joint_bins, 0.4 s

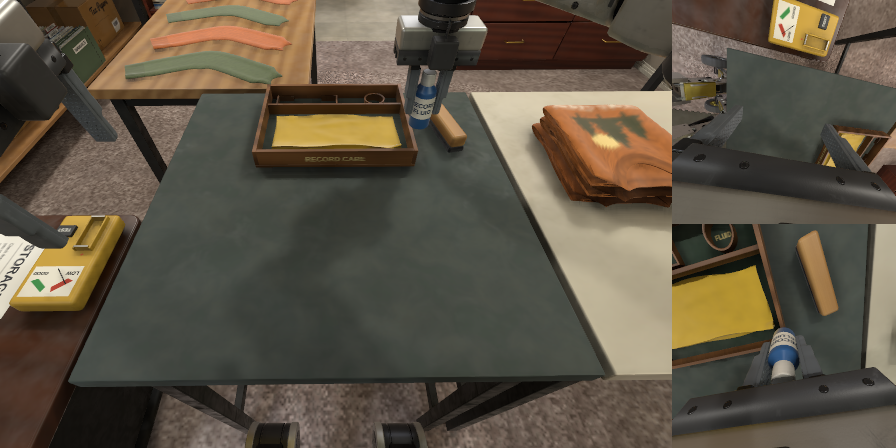R joints 96 16 -95 50 96 -91 34, 590 -139 105, 0 0 -100, 1 -100 0, 33. L joints 99 66 -72 132 104 -104 -22, 327 234 192, 14 -1 -99, 99 0 14, 110. Torso joints 306. Base. Head 0 52. Camera 116 0 392, 62 0 -78, 0 -100 0

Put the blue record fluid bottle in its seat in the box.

128 130 128 130 128 128 128 0 128 129 128 129 128 128 129 254 128 128 128 130 128 128
